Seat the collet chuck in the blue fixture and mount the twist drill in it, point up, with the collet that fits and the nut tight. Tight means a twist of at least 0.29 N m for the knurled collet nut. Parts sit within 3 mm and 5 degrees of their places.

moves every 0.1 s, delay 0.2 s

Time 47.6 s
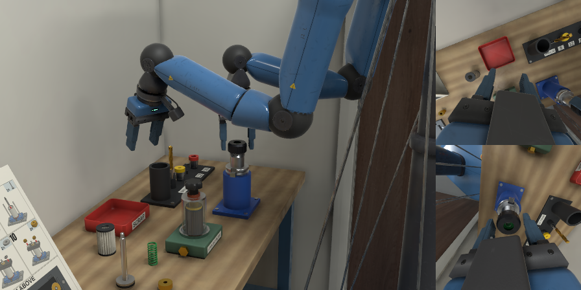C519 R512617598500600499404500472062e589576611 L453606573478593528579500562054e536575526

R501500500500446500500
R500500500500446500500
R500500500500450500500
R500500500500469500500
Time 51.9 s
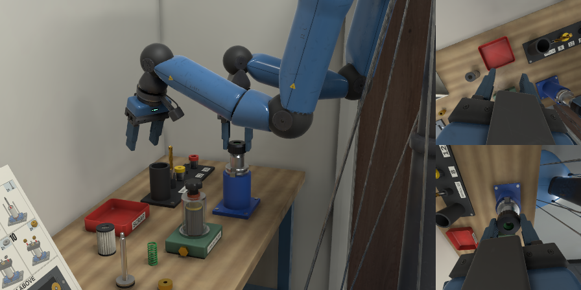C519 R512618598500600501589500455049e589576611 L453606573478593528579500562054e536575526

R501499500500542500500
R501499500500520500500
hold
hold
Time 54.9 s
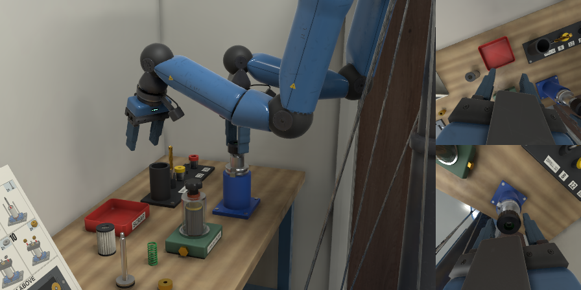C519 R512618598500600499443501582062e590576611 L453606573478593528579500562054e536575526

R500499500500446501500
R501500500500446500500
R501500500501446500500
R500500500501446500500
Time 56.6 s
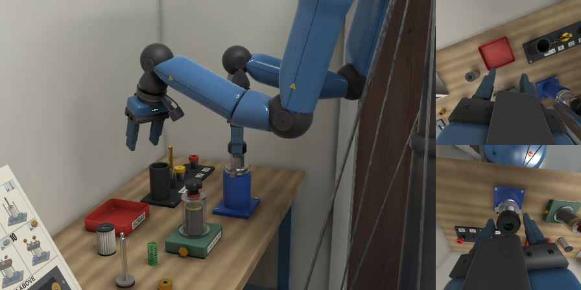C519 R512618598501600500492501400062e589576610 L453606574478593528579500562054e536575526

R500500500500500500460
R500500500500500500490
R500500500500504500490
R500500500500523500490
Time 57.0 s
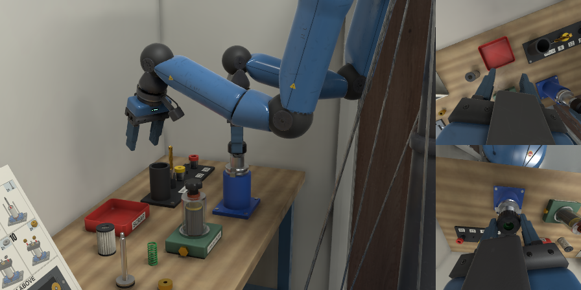C519 R512618598501600500492500400049e589576611 L453606574478593528579500562054e536575526

R500500500500543500500
R500500500500552500500
R500500500500554500500
R500500500500554500500
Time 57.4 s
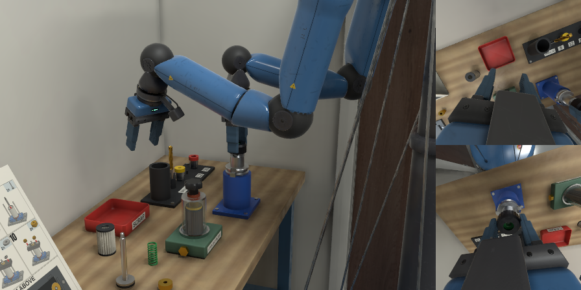C519 R512618598501600500441500419049e589576611 L453606573478593528579500562054e536575526

R500500500500554500500
R500500500500554500500
R500500500500554500500
R500500500500555500500
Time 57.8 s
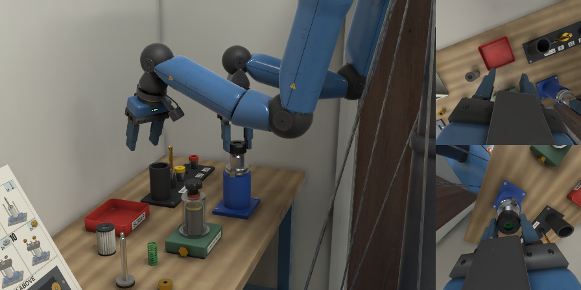C519 R512618598501600499401500488049e589576611 L453606573478593528579500562054e536575526

R500500500500554500500
R500500500500554500500
R500500500500554500500
R501500500500554500500
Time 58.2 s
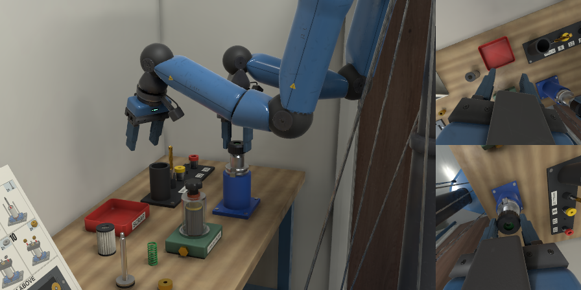C519 R512618598500600499425500566049e589576611 L453606574478593528579500562054e536575526

R501500500500554500500
R501500500500554500500
R501500500500554500500
R501500500500554500500
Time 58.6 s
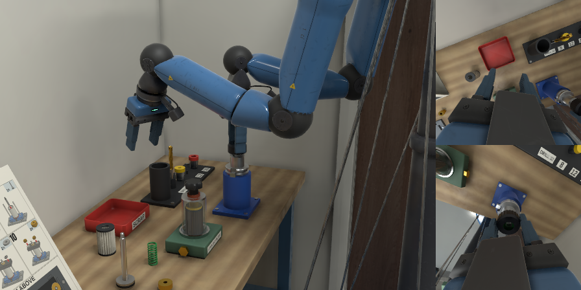C519 R512618598499600499497500600049e590576611 L453606574478593528579500562054e536575526

R501500500500554500500
R501500500500554500500
R501500500499552500500
R500500500499539500500
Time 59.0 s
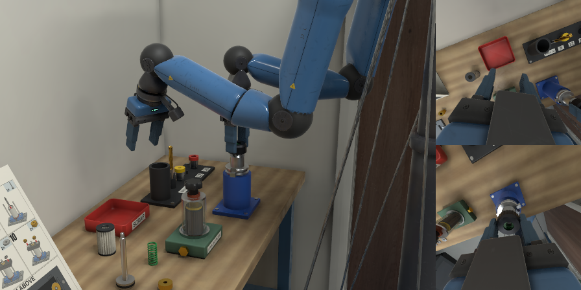C519 R512618598499600500572501570049e590576611 L453606574478593528579500562054e536575526

R500500500500525500500
R500500500500519500500
R500500500500518500500
R500500500500518500500
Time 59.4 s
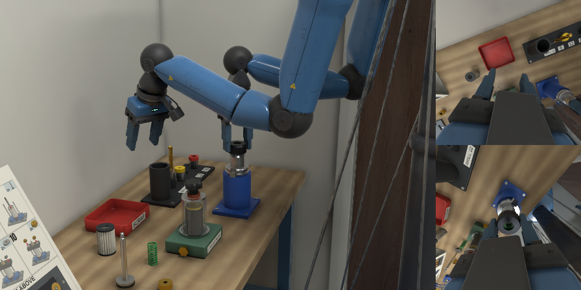C519 R512618598499600501595501530049e590576611 L453606574478593528579500562054e536575526

R500500500500520500500
R500500500500533500500
R501500500500547500500
R501500500500553500500
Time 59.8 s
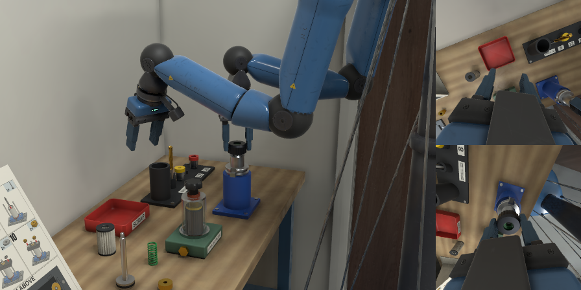C519 R512618598499600501600501493049e590576611 L453606573478593528579500562054e536575526

R500500500500551500500
R500500500500538500500
R500500500500525500500
R500500500500519500500
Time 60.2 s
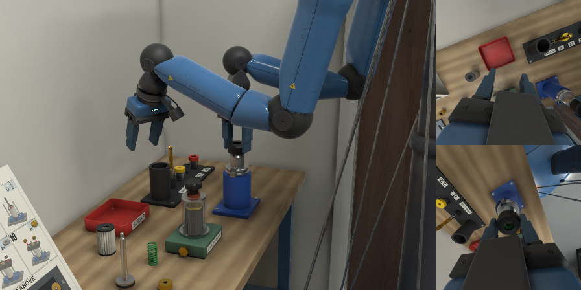C519 R512618598500600501571501429049e589576611 L453606573478593528579500562054e536575526

R500500500500518500500
R500500500500518500500
R500500500500517500500
R500500500500510500500
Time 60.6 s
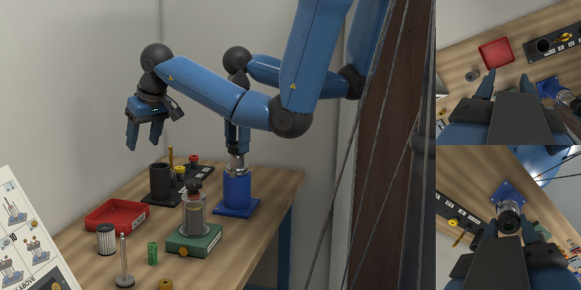C519 R512618598500600501548501412049e589576611 L453606573478593528579500562054e536575526

hold
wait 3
R500499500500500500516 L500499500500500500482
hold
hold
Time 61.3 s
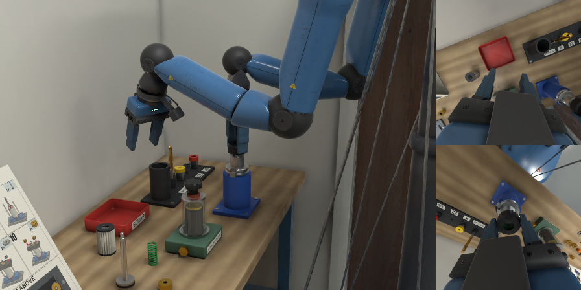C519 R512618598500600501540501408049e589576611 L453606573478593528579500562054e536575526

hold
hold
R500498500 L500500502
R501491500 L502501509
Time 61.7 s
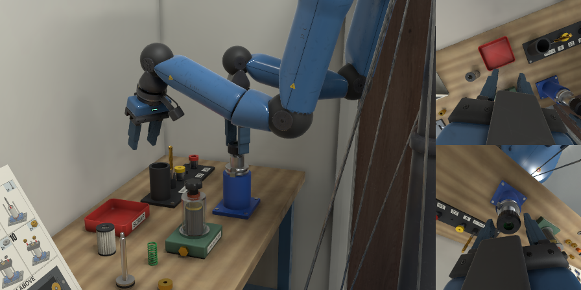C519 R512618598500600501540501408065e589576611 L453606573478593528579500562036e536575526

R501484502 L504503519
R500481509499502503500 L506504531
R500481518499504505500 L507505541
R502485531500504504500 L509506547
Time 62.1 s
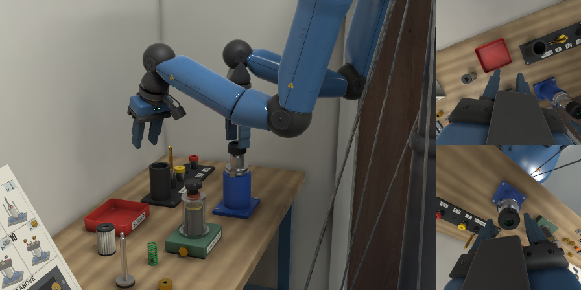C519 R512612600498600500538501408065e589576611 L454607582478593528579500562036e535575529

R503491541500505503500 L509506548
R504496546500506501500 L509506548
R503499547501506500500 L509505549
R503500547501506500500 L509506548
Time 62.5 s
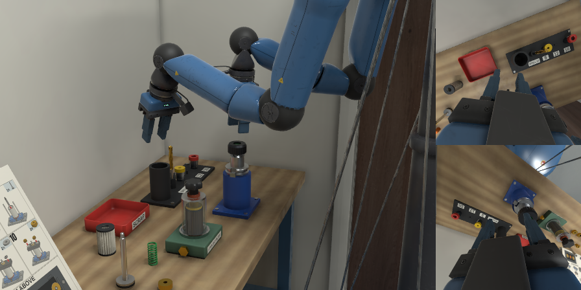C519 R514607616494600500531502405065e592576614 L458610603478593528579501562036e532573537

R504500548501506500500 L509508547
R504500548501506500500 L508512545
R504500547501506499500 L507517541
R503499542501505499500 L505524528
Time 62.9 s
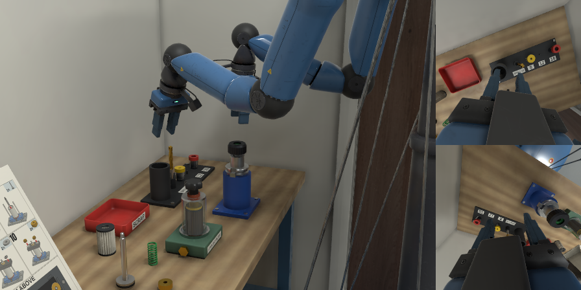C519 R516607637494600501522502403065e592576617 L463615624478593528579500562036e528569548

R503499535501504499500 L503529515
R502499525501503500500 L502531505
R501499516501502500500 L500529500
R501500508 L500522498
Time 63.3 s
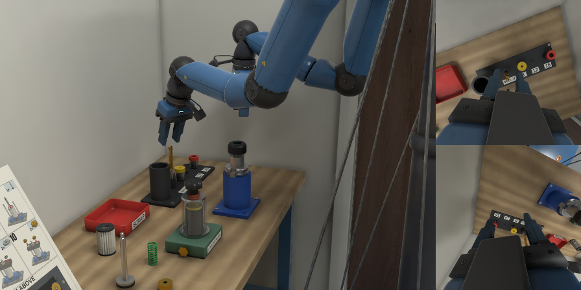C519 R517607653495600502516503401065e589575621 L464627632478593528579500562036e527566553

L500514498
L500508499
L500504500
hold
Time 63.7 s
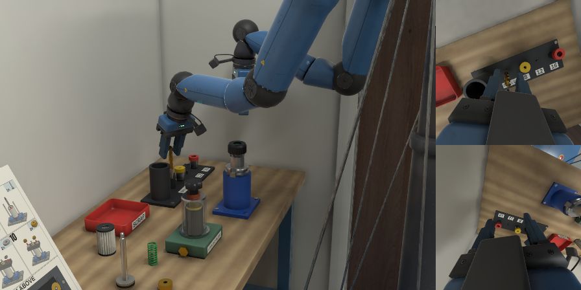C519 R517607655495600502515503401065e588575621 L464634632478593528579500562036e526566553

L500501500
hold
hold
hold
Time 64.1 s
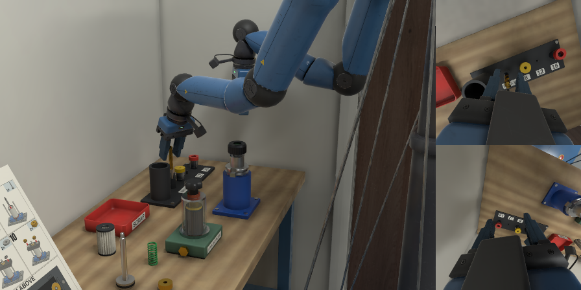C519 R517607655495600502515503401065e588575621 L464635632478593528579500562036e526565554

L501499500500500500464
hold
L500500499
hold
L500500500
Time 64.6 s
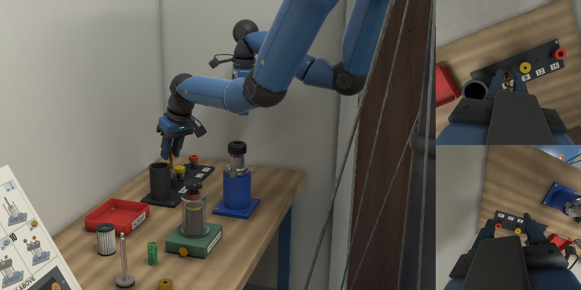C519 R517607655495600502515503401065e588575621 L464635632478593528579500562012e526566554

hold
L500494500
L500485500
L500474500
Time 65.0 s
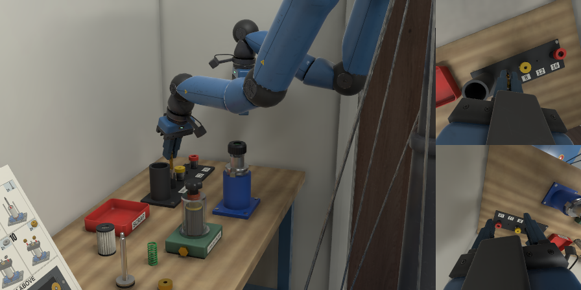C519 R517607655495600502515503401065e588575621 L464634632478593528579500562011e526566553

L500464500
L500457500
L500452500
L502449499
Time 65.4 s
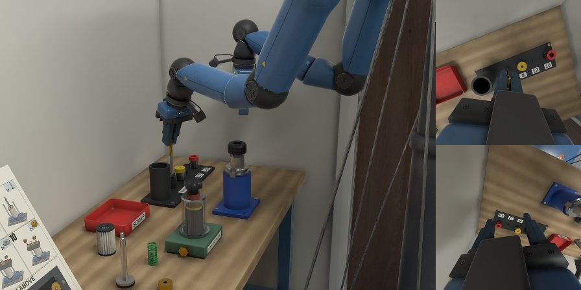C519 R517607655495600502515503401065e588575621 L464619632478593528579500562011e527566552

L505449497500501500500
L513454492
L524460485
L533470479500501500500
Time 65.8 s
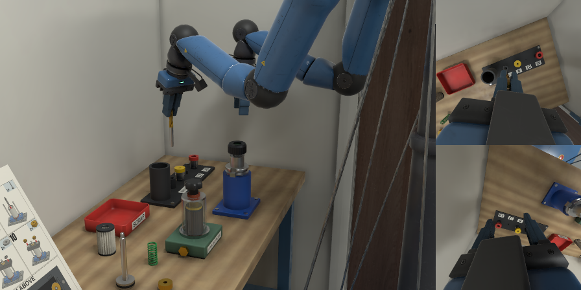C519 R517607655495600502515503401065e588575621 L467598630478593529579500561011e527566553

R501499499 L539481474
L543489472499501499500
L544494471499501499500
L543496472
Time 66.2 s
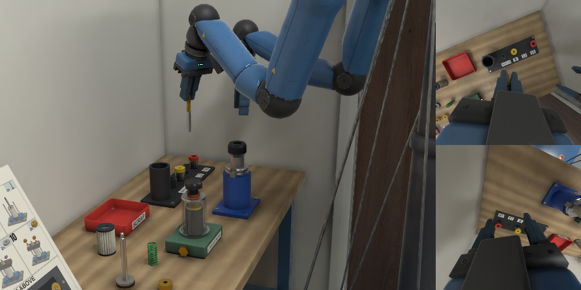C519 R517607655495600502515503401065e588575621 L483588619478593529580500560011e536572544

L543497472500502500500
L540499473
L535501477
L527502482
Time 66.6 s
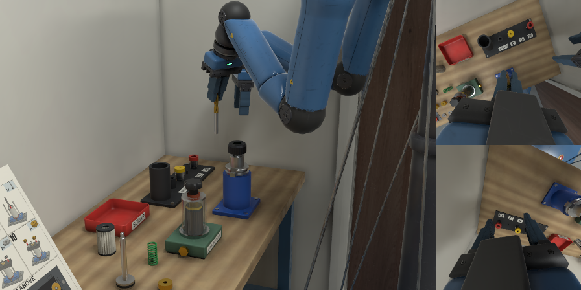C519 R517607655495600502515503401065e588575621 L501586607478593530581500558011e546576531

L518502488
L510502494
L506501497
hold
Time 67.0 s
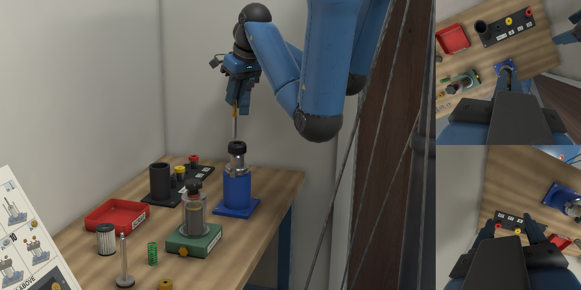C519 R517607655495600502515503401065e588575621 L510587601479593529581500558011e551577524

L501500499
hold
hold
hold
hold
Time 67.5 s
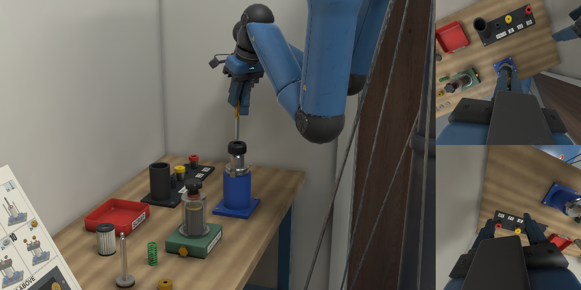C519 R517607655495600502515503401065e588575621 L511587600479593529581500558011e551577523

L500501500
L500503500
L501504499
L501505499
L500505499
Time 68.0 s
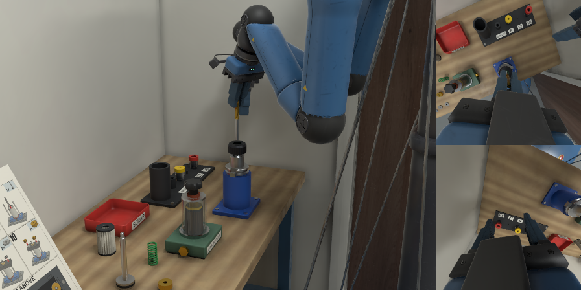C519 R517607655495600502515503401065e588575621 L511589600479593529581500558011e552577522

L500505499
L500505500
L500505500
L500505500
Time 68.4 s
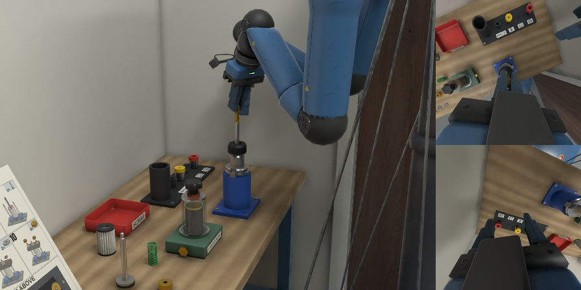C519 R517607655495600502515503401065e588575621 L511591600479593529581500558011e552577521

L500505500
L500505500
L500505500
L500505500
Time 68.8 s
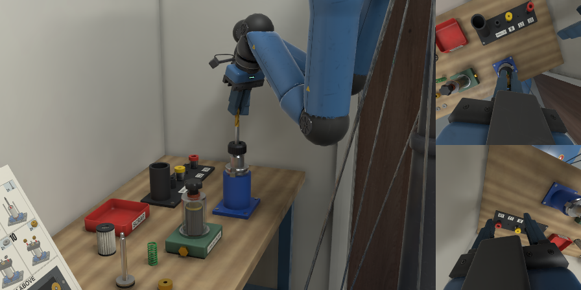C519 R517607655495600502515503401065e588575621 L511594600479593529581500558011e553577519

L500504500
L500504500
L500505500
L500505500
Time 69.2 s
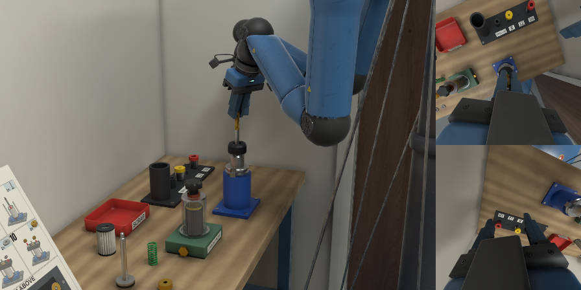C519 R517607655495600502515503401065e588575621 L511596600479593529581500558011e553577518

L500505500
L500505500
L500505500
L500505500
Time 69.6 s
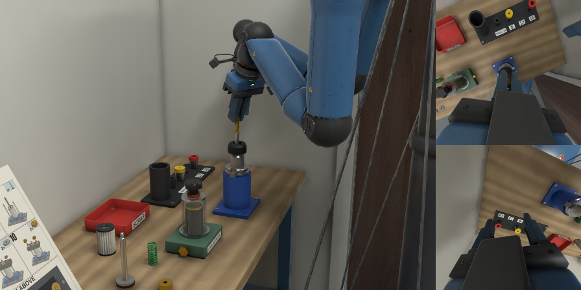C519 R517607655495600502515503401065e588575621 L511598600479593529581500558011e554577517

L500505500
L500505500
L500505500
L500505500
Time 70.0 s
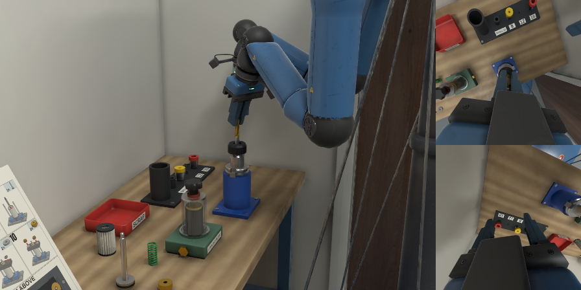C519 R517607655495600502515503401065e588575621 L511601600479593529581500558011e554577516

L500504500
L500504500
L500505500
L500505500
